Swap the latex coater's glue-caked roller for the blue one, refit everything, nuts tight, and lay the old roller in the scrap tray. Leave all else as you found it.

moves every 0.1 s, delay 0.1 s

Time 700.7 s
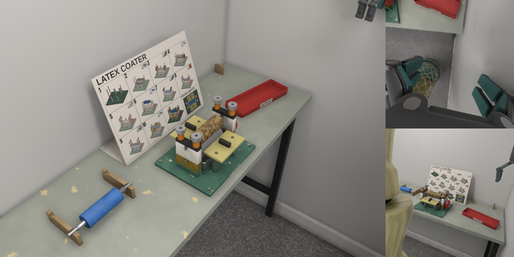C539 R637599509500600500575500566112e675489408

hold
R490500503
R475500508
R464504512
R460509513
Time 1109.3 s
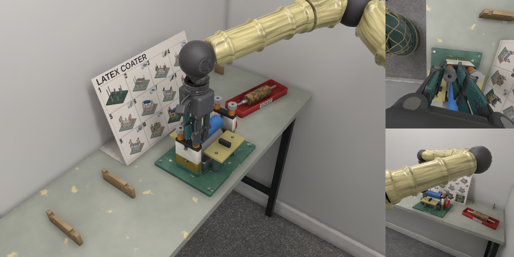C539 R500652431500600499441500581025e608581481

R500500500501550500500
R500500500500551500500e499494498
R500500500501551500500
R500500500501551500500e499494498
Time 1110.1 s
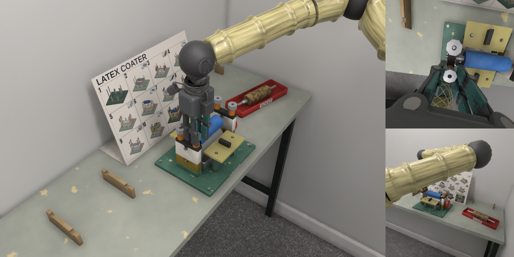C539 R500653431500600500572500570025e608576479

R500499500500551500500
R500499500501551500500e499492497
R500499500501551500500
R500499500500551500500e499492497
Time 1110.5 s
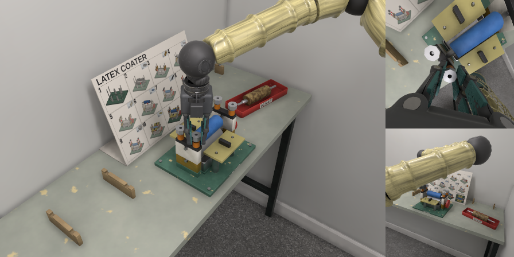C539 R500653430500600500600500491025e608572478

R500499500500549500500
R500499500500533500500
R500499500500514500500e499499499
hold
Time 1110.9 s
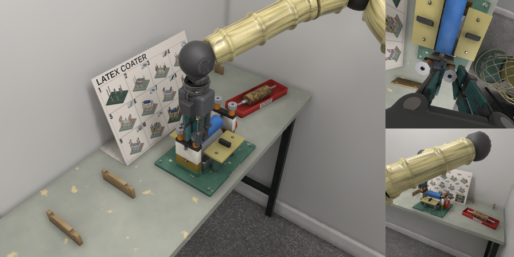C539 R500653430500600500578500438025e608568477

hold
R500499500500498500515
R500499500500493500509
R500499500500476500500
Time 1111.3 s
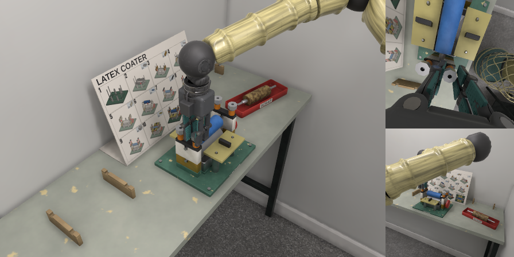C539 R500653431500600500579500438035e608569477

R500499499500459500500e499508502
R499500498500451500500
R500501499500449500500e499510503
R500500500500449500500
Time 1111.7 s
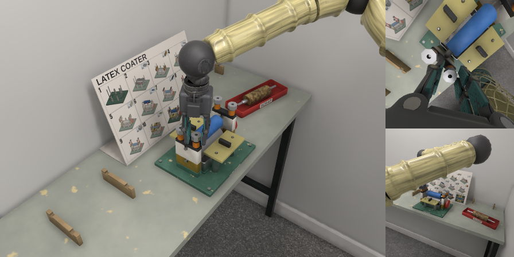C539 R500652430500600500600500494034e608571478

R500500500500449500500e500509503
R500499499500449500500
R500500499501449500500e500509503
R500499499501449500500
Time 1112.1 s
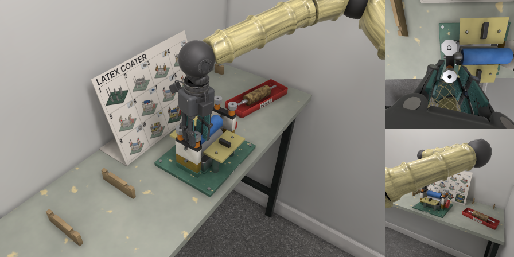C539 R500653431500600499582500557034e608575479

R501500500500449499500e501508503
R500500500500449499500
R500500500500450500500e500508502
R500500499500449500500
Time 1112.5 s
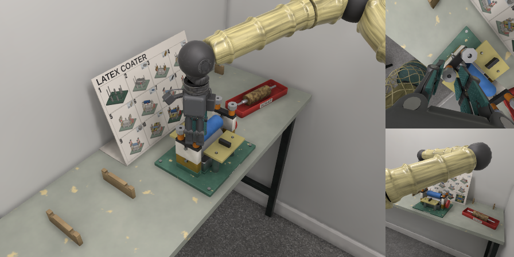C539 R500652431500600500510500600034e608578480

R500500499500449500500e500507502
R500499499500449500500
R500500499500449500500e500507502
R500500499500449500500
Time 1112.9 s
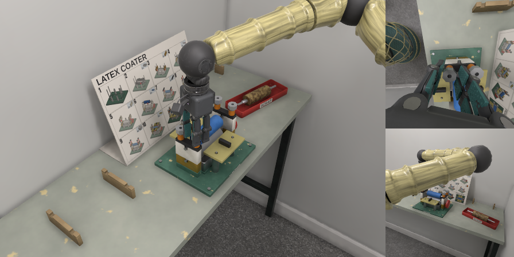C539 R500652431500600500438500579034e608580481

R500500500500450499500e500507502
R500499500500449500500
R500500499500449500500e499506501
R500500499500449500500
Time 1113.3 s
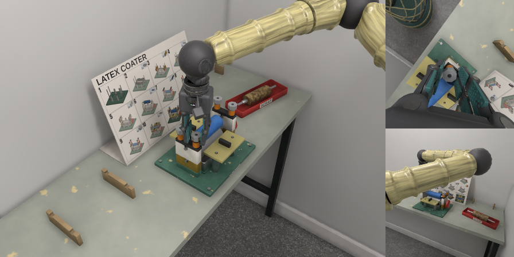C539 R500652431500600500403500523034e608583482

R500500499500449500500e499506501
R500499500500449500500
R500500500500450500500e500505501
R500500499500450500500e499507501
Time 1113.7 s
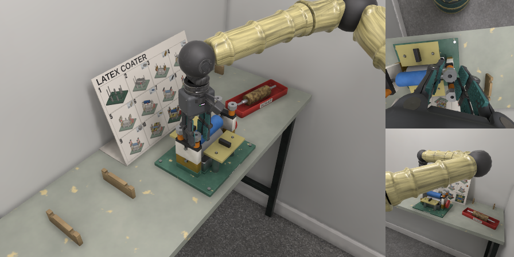C539 R500653431500600500414500449034e608585482

R500500499500449500500
R500499500500449500500e500505501
R500499500500449500500
R500500499500459499500
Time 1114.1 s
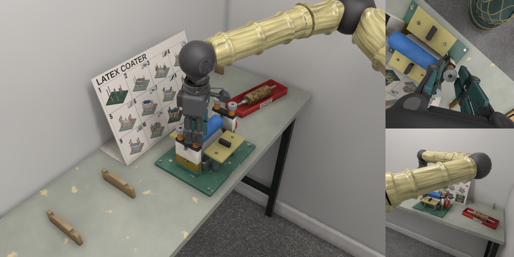C539 R500652431500600500482500402034e608587483

R500500499500479499500e500503501
R500500499500494500500
hold
hold
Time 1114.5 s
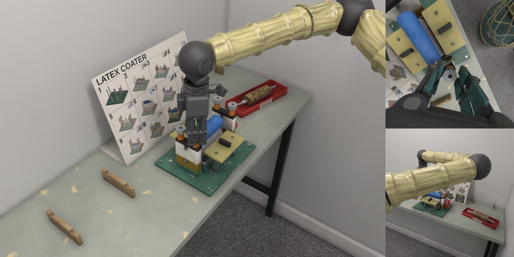C539 R500653431500600500511500401034e608589483

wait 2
R500499499
R499499498
hold
R500499499
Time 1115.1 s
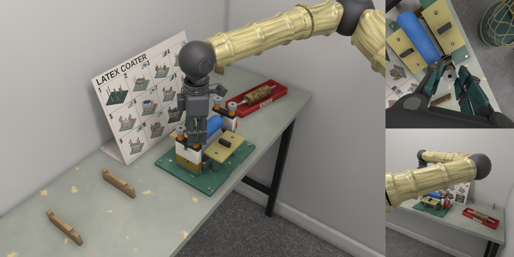C539 R500653430500600500510500401034e608588483

hold
R500500500500500500466
R500500500500501500500
R500500499500505500500
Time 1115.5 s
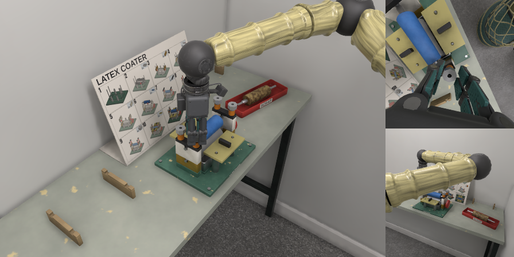C539 R500652430500600500510500401033e608588483

R500499499500522500500
R499499499500540500500e499497499
R499499499500548500500
R499499498500550501500e500496499
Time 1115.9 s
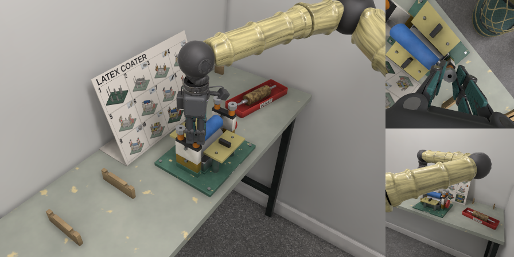C539 R500653431500600500479500402024e608587482

R499499498501551500500
R499499498500551500500e499496499
R499499498500551501500
R499499498501551500500e499496499
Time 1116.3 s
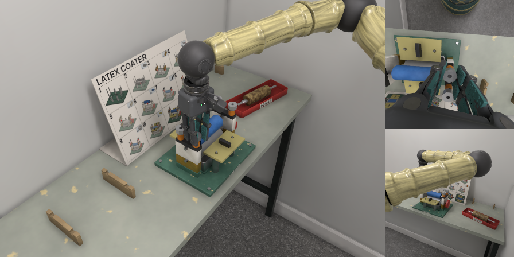C539 R500653431500600500417500444024e608585482

R499499498500551500500
R499499498500551501500e501495499
R499499498501551500500
R499499498501551500500e500495499
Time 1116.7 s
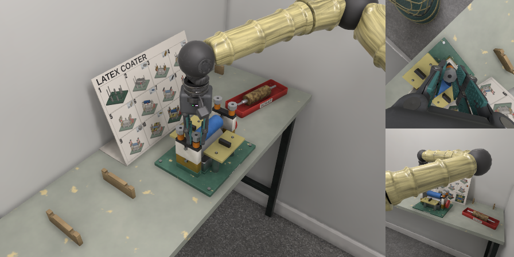C539 R500653431500600500401500517024e608583482

R499499498500551501500
R499499499500551501500e499495498
R499499499501551500500
R499499499501551500500e501494499
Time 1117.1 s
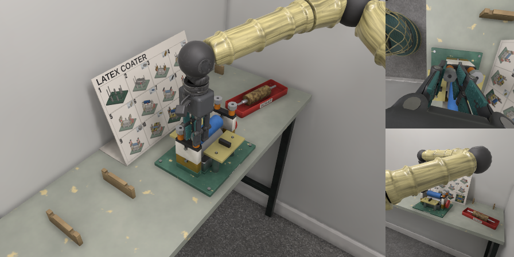C539 R500653431500600500434501575024e608581481

R499499499501551501500
R499499499501551501500e500494498
R499499499501551500500
R499499499501551500500e499493498
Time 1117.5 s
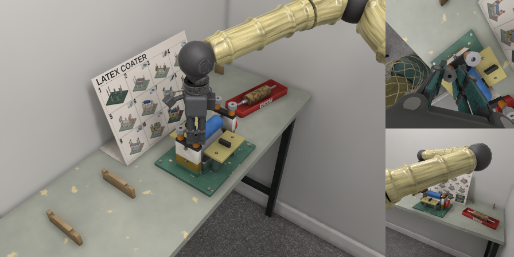C539 R500653431500600499513501599024e608578480

R499499499501551500500
R499499499501551500500e499494498
R499499499501550500500
R499499499501550500500
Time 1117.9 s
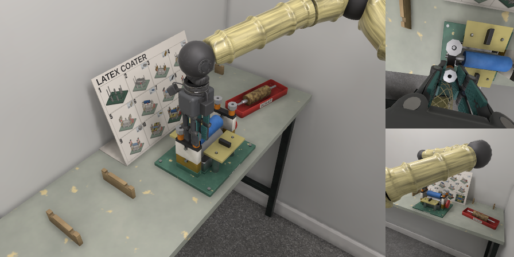C539 R500653430500600499578500562024e608575479

R499499499501551500500e498491496
R499499499501551500500
R499499499501551500500e498492497
R499499499501551500500
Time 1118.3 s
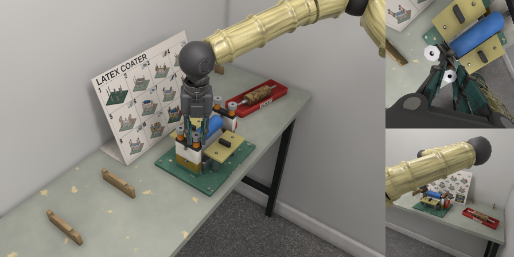C539 R500653430500600499600500491024e608572478

R499499499501543500500e498492497
R499499499500524500500
hold
hold
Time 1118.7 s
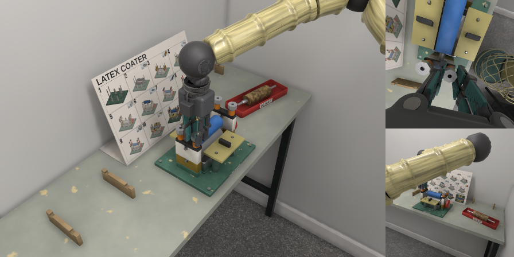C539 R500653430500600500578500437024e608569477

R499499499500498500514
R499499499500493500509
R499499499500476500500
R500499499500459500500e500507502
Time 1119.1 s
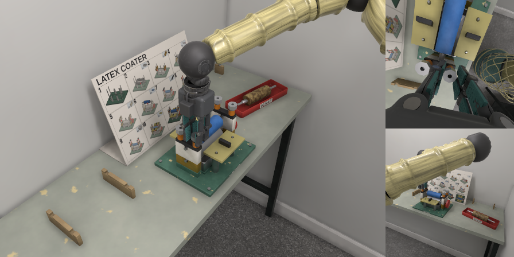C539 R500653430500600500579500438028e607569477

R501500499500451500500e501511504
R501500500500449500500
R500500500500449500500e500509503
R500500499500449500500
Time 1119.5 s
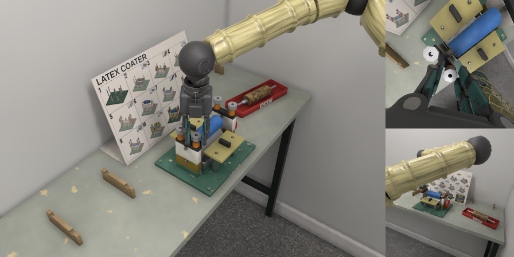C539 R500653430500600500600500503033e608572478

R500500499500449500500e499508502
R500499500500449500500e499508502
R500500500500449500500e499508502
R500500499500449500500e499508502
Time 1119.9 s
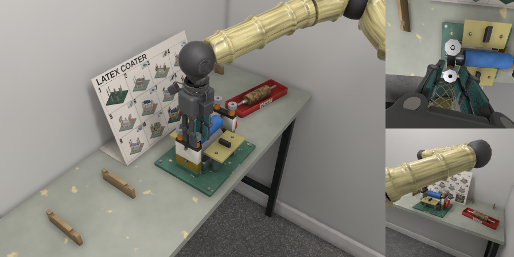C539 R500653430500600499570501572033e608576479

R500500499501449500500
R500499499501450500500e499507502
R500500499500449500500
R500500500500449499500e500507502
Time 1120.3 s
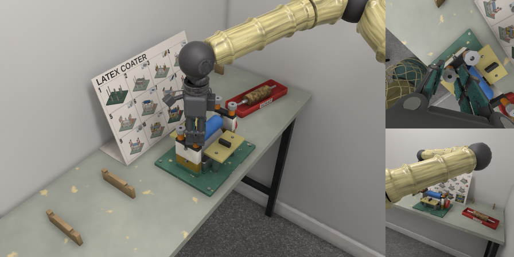C539 R500652430500600500501500600033e608579480

R500500500500449500500
R500500499500449500500e500507502
R500499499500449500500
R500500499500450500500e499506501
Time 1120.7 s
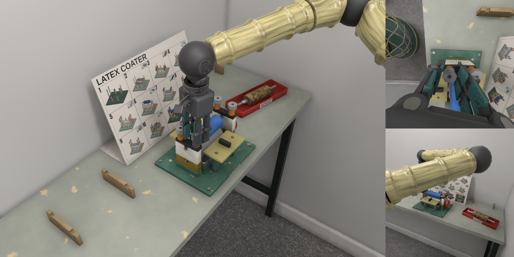C539 R500653430500600500431500572033e608581481

R500499499500450500500
R500500500500449500500e499507501
R500500500500449500500
R500500499500449500500e499507501
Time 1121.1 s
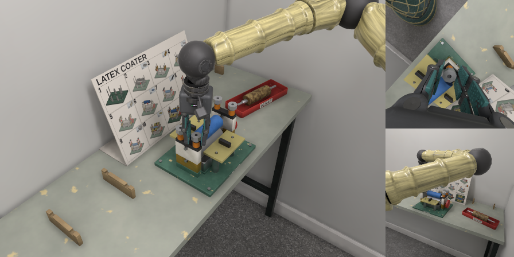C539 R500653430500600500400500505033e608584482

R500499499500449500500
R500500500500449500500e499506501
R500500500500449500500
R500500499500449500500e499505501
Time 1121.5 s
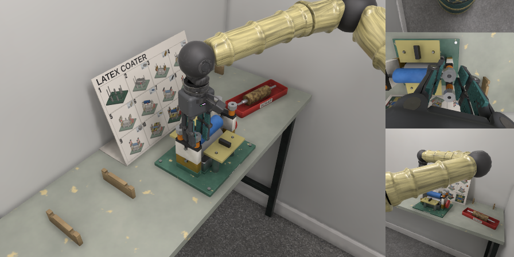C539 R500653430500600500425500434033e608586482

R500499499500449500500
R500500499500449500500e499507501
R500500499500459500500
R500500500500479500500
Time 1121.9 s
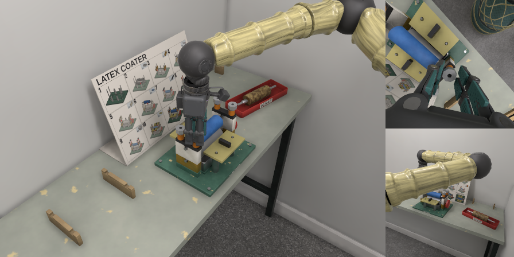C539 R500653430500600500492500400033e608588483

hold
hold
R500499499500502500466
R500500499500507500500
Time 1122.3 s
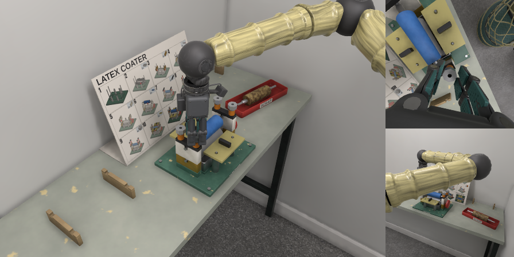C539 R500653430500600500511500401033e608589483

R500500500500524500500
R499500499500542500500e499497499
R499500499500551500500
R499500498500553500500e499496499
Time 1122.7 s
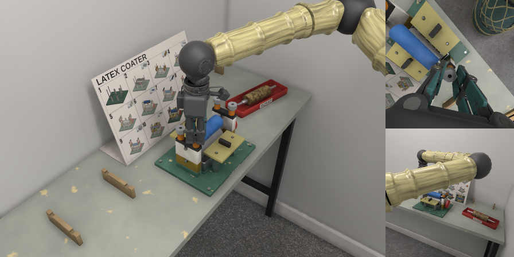C539 R500653431500600500486500401025e608587483

R499500498500553500500
R499500498500553500500e499496499
R499500498500553500500
R499500498500553500500e500496499
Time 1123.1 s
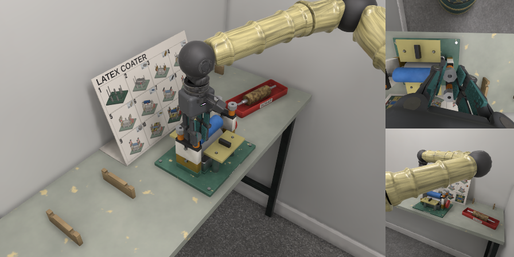C539 R500653431500600500420500440024e608585482

R499500498500552500500
R499500498500552500500e498495498
R499500498500553500500
R499500498500553500500e498495498
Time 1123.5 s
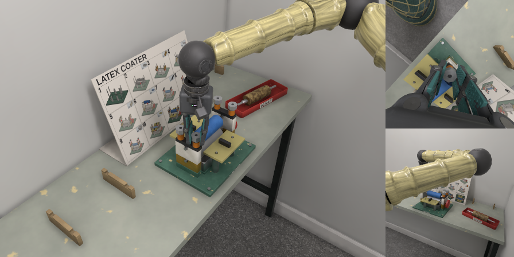C539 R500653431500600500403500524024e608583482

R499500498500553500500
R499500499500553500500e499495498
R499500499500553500500
R499500499500553500500e498495498
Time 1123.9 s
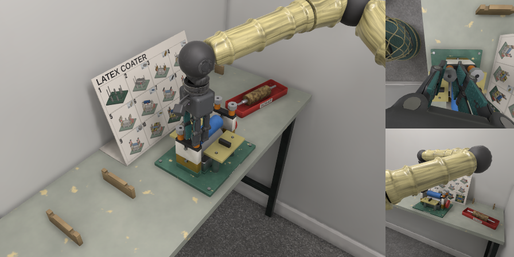C539 R500653431500600500449500586024e608581481

R499500499501553500500
R499500499501553500500e499494498
R499500499500553500500
R499500499500552500500e499494498
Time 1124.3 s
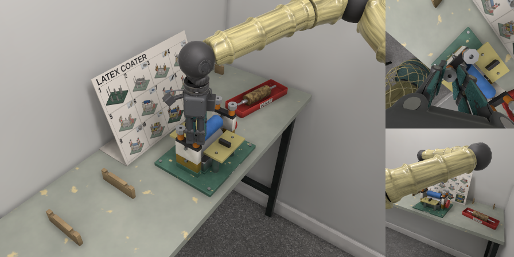C539 R500653431500600500525500597024e608578480

R499500499501552500500
R499500499501553500500e499493498
R499500499501553500500
R499500499501552500500e499492497
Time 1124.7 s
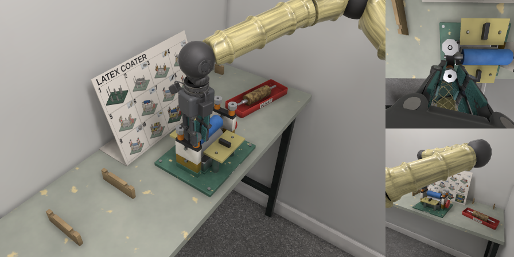C539 R500653430500600500586500551024e608575479

R499500499501552500500
R499500499500553500500e499492497
R499500499500539500500
R499500499500517500500
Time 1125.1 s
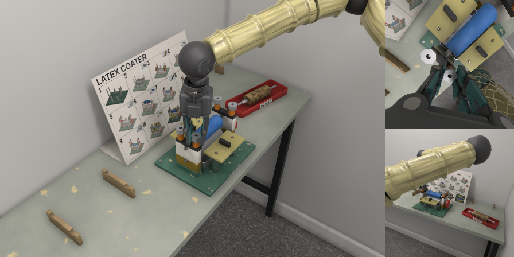C539 R500653430500600500599500484024e608571478

R499500499500504500500
hold
R499500499500500500514
R499500499500499500509
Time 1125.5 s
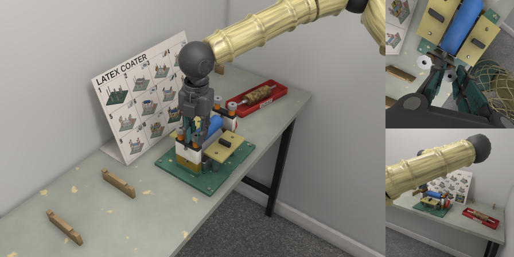C539 R500653430500600500592500460024e607570477

R499500499500497500500
R500500499500484500500e501504502
R501499500500464500500
R501500500500452500500e501509503
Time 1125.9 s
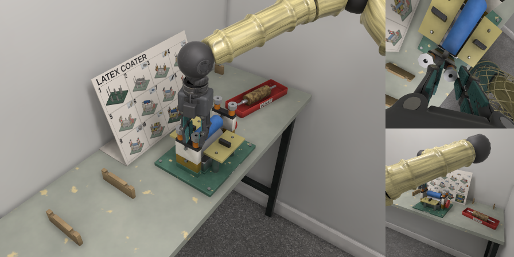C539 R499653430500600500595500469034e607571478

R500500499500449500500
R500500499500449500500e500510503
R500499499500448500500
R500500500500448500500e500509503
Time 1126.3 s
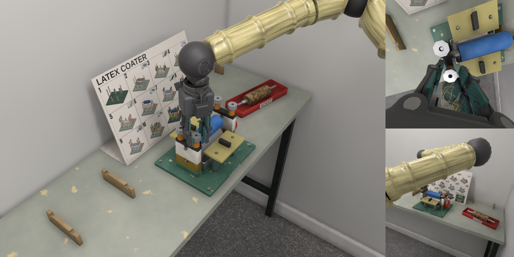C539 R500653430500600500591500541034e608574479

R499499500500449500500
R500501499500449500500e499508502
R500500499500448500500
R500500499500448500500e500508502
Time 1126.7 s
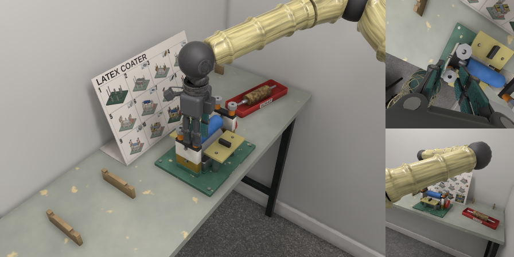C539 R499653430500600500536500593034e608577480

R500499500500449500500
R500500500500449500500e500507502
R500499499500449500500
R500500499500448500500e500507502
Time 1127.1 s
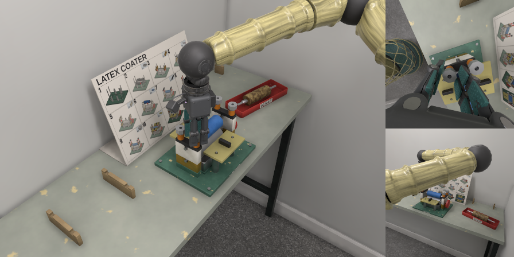C539 R500653430500600500460500592034e608580481

R500500499500448500500
R500500500500449500500e500507502
R500499499500449500500
R500500499500448500500e499506501
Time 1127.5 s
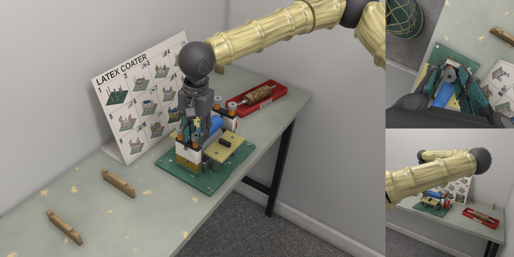C539 R500653430500600499407500538034e608583481

R500500499500448500500
R500500500500449500500e499507501
R500499500500449500500
R500500499500448500500e499506501
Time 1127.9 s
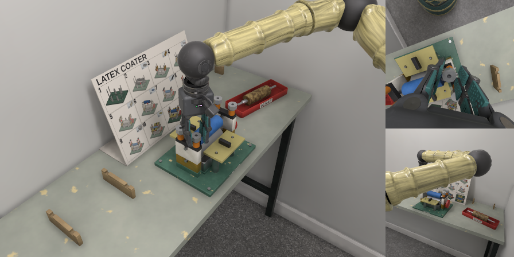C539 R500653430500600500404500471034e608585482

R500499499500448500500
R500500499500458500500
R500500499500479500500e500504501
hold
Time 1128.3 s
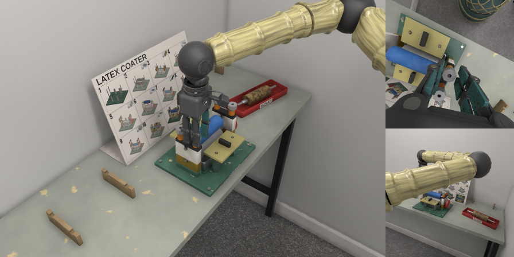C539 R500653430500600500456500410034e608586482

R500500500500500500500
hold
R500499499500501500466
R500499499500502500500
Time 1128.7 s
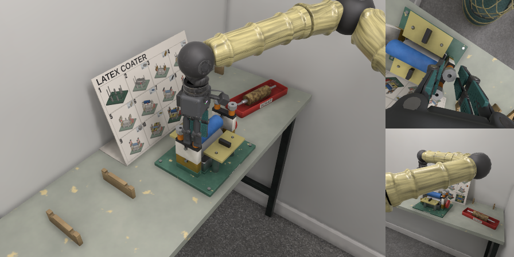C539 R500653430500600500460500408034e608588482

R500500500500512500500
R499500498500531500500
R499500498500546500500e500496499
R499500498501551500500
